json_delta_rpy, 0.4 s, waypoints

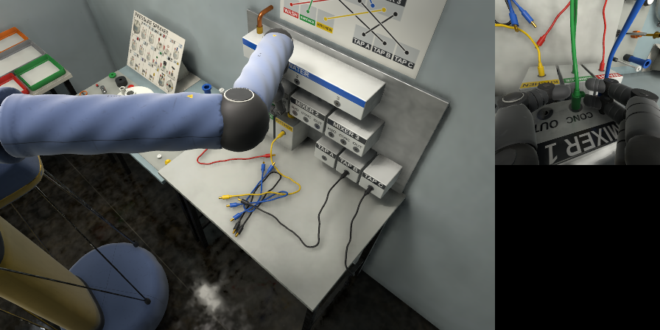R 902 -223 1016, 11 32 -94, -8 95 32, 21, tips 0 -23 159, 15 21 160, -15 21 160. Base. Camera 254 -969 1961, 35 49 -80, 76 -64 -6

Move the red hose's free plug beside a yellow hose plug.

{"arm": {"position": {"x": -12.2, "y": -18.1, "z": 23.8}, "rotation": {"roll": -0.7, "pitch": -0.1, "yaw": -0.8}, "grip": 0.13, "thumb": {"thumb_x": 0.0, "thumb_y": 0.0, "thumb_z": 0.4}, "index": {"index_x": 0.0, "index_y": -0.4, "index_z": 0.0}, "middle": {"middle_x": 0.0, "middle_y": 0.5, "middle_z": 0.2}}, "base": {"forward": 0.1, "left": 0.0, "turn_left": 0.0}}
